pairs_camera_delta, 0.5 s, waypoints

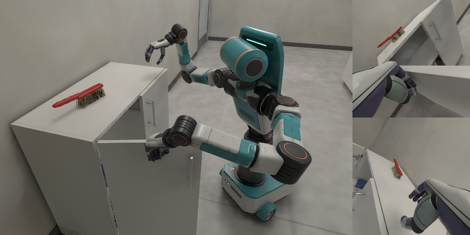R -131 -320 1320, -33 87 37, -85 -11 -52, 48, tips 15 16 122, 21 79 123, 4 79 123, -13 79 120, -28 81 107. L -63 144 878, -7 80 59, 77 42 -48, 0, tips 15 -44 121, 21 -55 121, 4 -50 123, -13 -52 120, -28 -54 107. Camera 1350, 0 -84 -54

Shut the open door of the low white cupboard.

R: position x=+0 y=+0 z=+0 rotation rx=+0.0 ry=+0.0 rz=+0.1 grip=-1 thumb thumb_x=+0 thumb_y=+0 thumb_z=+0 index index_x=+0 index_y=+0 index_z=+0 middle middle_x=+0 middle_y=+0 middle_z=+0 ring ring_x=+0 ring_y=-1 ring_z=+0 little little_x=+0 little_y=+0 little_z=+0 | L: position x=-14 y=-57 z=+87 rotation rx=+5.6 ry=-10.9 rz=+2.7 thumb thumb_x=+0 thumb_y=-4 thumb_z=-1 index index_x=+0 index_y=+1 index_z=+0 middle middle_x=+0 middle_y=+1 middle_z=+0 ring ring_x=+0 ring_y=-1 ring_z=+0
